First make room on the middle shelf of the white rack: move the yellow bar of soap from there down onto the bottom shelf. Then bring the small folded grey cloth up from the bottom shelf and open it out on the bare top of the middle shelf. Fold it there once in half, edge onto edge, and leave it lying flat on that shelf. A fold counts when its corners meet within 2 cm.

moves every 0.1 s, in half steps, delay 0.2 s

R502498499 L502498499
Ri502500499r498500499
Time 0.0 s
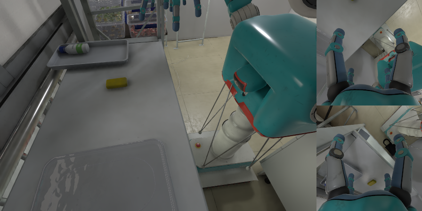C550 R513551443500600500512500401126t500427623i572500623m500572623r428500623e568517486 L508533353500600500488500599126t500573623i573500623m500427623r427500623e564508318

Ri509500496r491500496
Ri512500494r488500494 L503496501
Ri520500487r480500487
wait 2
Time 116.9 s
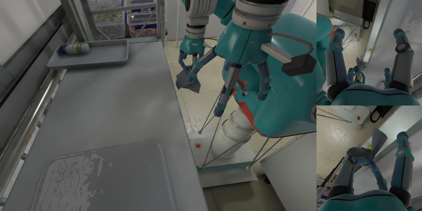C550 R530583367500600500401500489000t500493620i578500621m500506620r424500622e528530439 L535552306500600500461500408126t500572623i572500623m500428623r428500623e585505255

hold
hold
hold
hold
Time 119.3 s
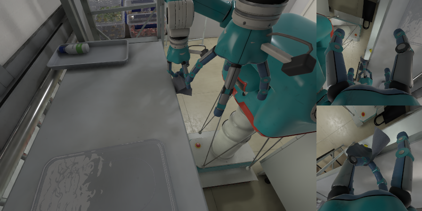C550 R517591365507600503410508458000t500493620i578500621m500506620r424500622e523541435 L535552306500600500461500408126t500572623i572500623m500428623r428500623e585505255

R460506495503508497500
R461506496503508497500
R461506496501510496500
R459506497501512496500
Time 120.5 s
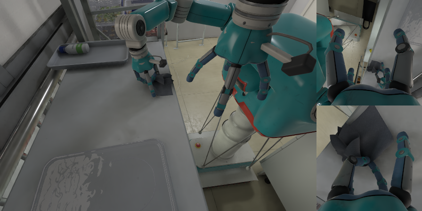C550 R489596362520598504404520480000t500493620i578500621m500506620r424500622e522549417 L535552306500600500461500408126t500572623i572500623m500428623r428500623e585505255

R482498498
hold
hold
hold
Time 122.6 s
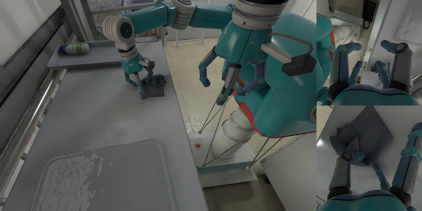C550 R484596362522598503404522485031t500478623i596500609m500522623r404500608e523551411 L535552306500600500461500408057t500539623i529500623m500469624r470500624e585505255

Lt500488500i487500500m500514500r513500500
Lt500488500i494500499m500507499r507500499
Lt500488500i494500499m500507499r507500499
Li497500499m500503499r503500499
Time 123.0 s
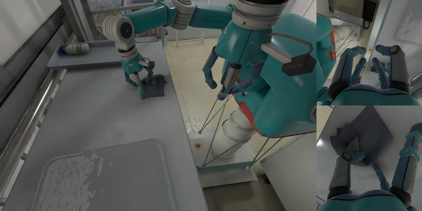C550 R484596362522598503404522485031t500478623i595500610m500522623r404500608e523551411 L535552306500600500461500408026t500524623i515500624m500484624r484500624e585505255

Lt500494496i487500494m500514494r513500494
Lt500498500i499500500m500502500r502500500
Lt500495498i494500497m500506497r506500497
Lt500486493i483500488m500518487r517500488
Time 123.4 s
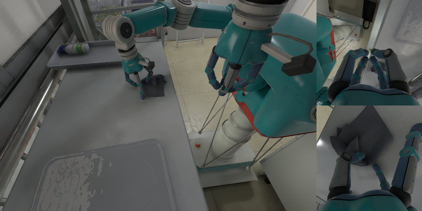C550 R484596362522598503404522485031t500478623i595500610m500522623r404500608e523551411 L535552306500600500461500408007t500513621i507500621m500492622r492500621e585505255

Lt500500501i503500501m500498501r497500501
Lt500502501i500500501m500502500r500500501
hold
Lt500500501i503500502m500498501r497500502
Lt500496498i495500497m500507496r506500497
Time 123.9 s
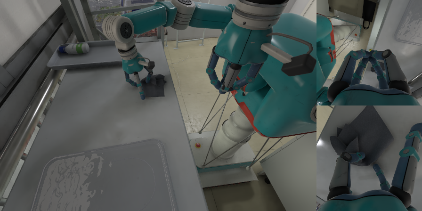C550 R484596362522598503404522485031t500478623i595500610m500522623r404500608e523551411 L535552306500600500461500408006t500511622i508500622m500491623r492500622e585505255

Lt500490495i486500491m500516490r515500491
Lt500501501i503500501m500498501r497500501
R500486500
R496462499 Lt500502502i504500502
R500444500500502500500 Lr498500501
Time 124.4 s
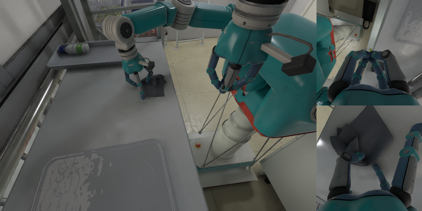C550 R483594362522597503404522485031t500478623i595500610m500522623r404500608e523551411 L535552306500600500461500408007t500510623i509500622m500490623r491500623e585505255

R512442504501508504500
R523456513504516505500e500462542
R538478519505524509500
R549494521506530511500
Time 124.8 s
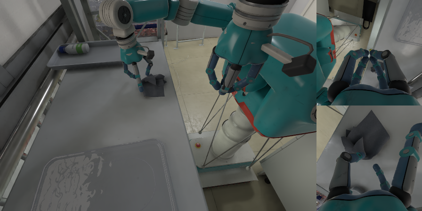C550 R486584363519598503402520494031t500478623i595500610m500522623r404500608e524544413 L535552306500600500461500408007t500511623i510500623m500490623r489500623e585505255

R557500525506532511500
R560502526506534511500 L498502507503502501500
R561502526506534513500 L484514520508508506500
R560502526506534513500 L472526535513514508500
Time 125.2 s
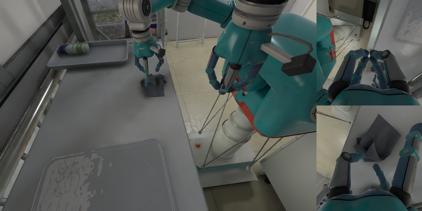C550 R498585369511599504402510519031t500478623i595500610m500522623r404500608e523539430 L534553307499600502459501409007t500511623i510500623m500490623r489500623e585506255

R559502524506534511500 L461534547517518511500
R559502524506534511500e517470537 L455538553520522514500
R559502524506534513500 L453540556522522516500
R559502524506534513500 L455540555522522516500
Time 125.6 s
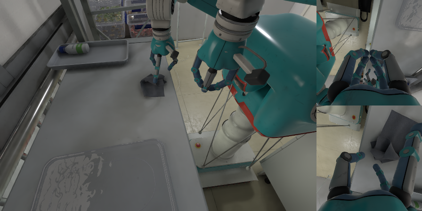C550 R509586374504600507409501541031t500478623i595500610m500522623r404500608e526533440 L526560316492599513448507415007t500511623i510500623m500490623r489500623e578508256

R560502526506534511500 L455540553522522514500
R558502527508534510500 L453540554522522514500
R556504523508534512500 L451540555522522516500
R551510519506532511500 L455540555522520516500
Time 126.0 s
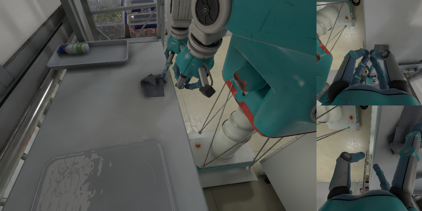C550 R523587380496599513425488565031t500478623i595500610m500522623r404500608e530527445 L513570331485593533431514429007t500511623i510500623m500490623r489500623e569514257

R536524513505526509500 L459540554519518513500
R519538506506520506500 L465540552516516509500
R506540498506514504500e494504477 L476540546511510507500
R501532496503510503500 L487538542506504504500e474512528
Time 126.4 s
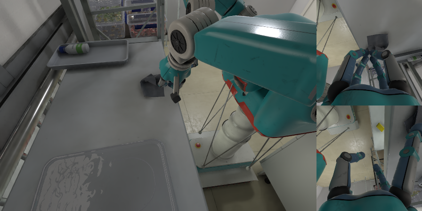C550 R529592382492598518438481576031t500478623i595500610m500522623r404500608e531525444 L505579341483588545422517440007t500511623i510500623m500490623r489500623e558522261

L496538544e476504536
L497536541501500502500
R500498500 L496532533
L499524523
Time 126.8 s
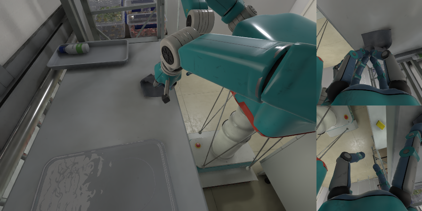C550 R529597382492598519441479578031t500478623i595500610m500522623r404500608e531525442 L503587351483586548420517442007t500511623i510500623m500490623r489500623e553524268

L502510512
hold
hold
hold
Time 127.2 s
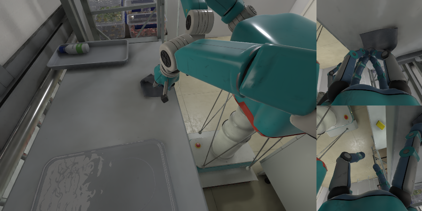C550 R529597382492598519441480578031t500478623i595500610m500522623r404500608e531525442 L503591354482586548420516442007t500511623i510500623m500490623r489500623e551525271

hold
R499502496
R493506492
R491508492
R494506496
R497504499
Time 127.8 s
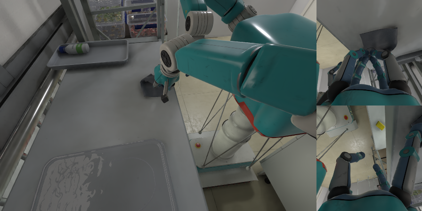C550 R527598381492598519441480578031t500478623i595500610m500522623r404500608e530526440 L502591354482586548420516442007t500511623i510500623m500490623r489500623e551525271

R500502500
R502502499
R502502499
R503502501
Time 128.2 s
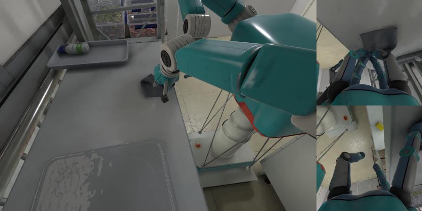C550 R526600380492598519441480578031t500478623i595500610m500522623r404500608e529527440 L502591354482586548420516442007t500511623i510500623m500490623r489500623e551525271

R503504501i502500498
hold
Ri501500498
hold
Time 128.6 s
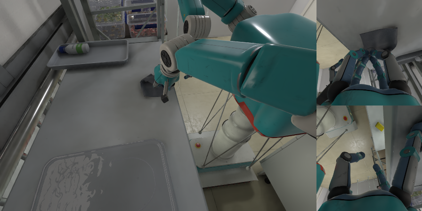C550 R527600380491598519441480578031t500478623i597500608m500522623r404500608e529527440 L503591354482586548420516442007t500511623i510500623m500490623r489500623e551525271

Ri500500499
hold
Ri500500499
Ri500500499 L501498502
Ri500500499 L499504503
R503502501i500500498 L497512505
Ri500500498 L497510505
Ri500500498 L497506505
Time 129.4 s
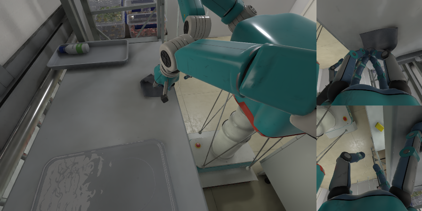C550 R526601380491598519441480578031t500478623i597500608m500522623r404500608e529527440 L502593354482586548420516442007t500511623i510500623m500490623r489500623e550526271

Ri500500498 L499502504
Ri501500497 L501500502
R502502499i501500496
Ri502500495
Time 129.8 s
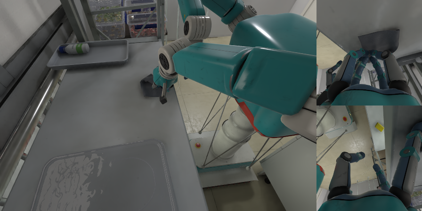C550 R527601380491598519442480578031t500478623i597500608m500522623r404500608e529527440 L502594355482586548420516442007t500511623i510500623m500490623r489500623e549527272

Ri502500495 L502500499
Ri503500495 L500500500
Ri503500495 L488498496
R501502502i503500495 L474498492501500502500
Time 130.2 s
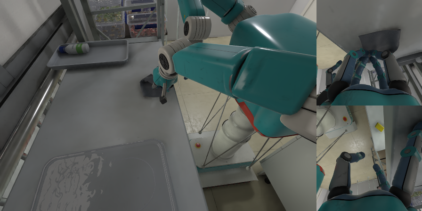C550 R527601380491598519441480578031t500478623i599500606m500522623r404500608e529528440 L501594355482586548420516442007t500511623i510500623m500490623r489500623e549527272

Ri502500495 L465498489499500504500
Ri502500495 L462498488499498504500
R502500499i501500496 L462498488
Ri501500496 L462498488499500503500
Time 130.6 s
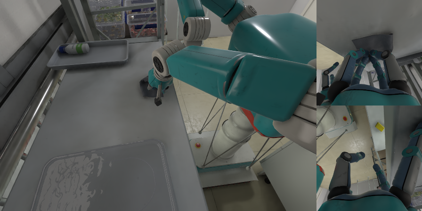C550 R526601380491598519441480578031t500478623i601500604m500522623r404500608e529528440 L494594353480586548420515441007t500511623i510500623m500490623r489500623e547530272

R502502499i501500496 L461498490497500505500
Ri501500497 L463498489497498505500
Ri500500497 L463496489497498505500
Ri500500498 L463498489497498505500
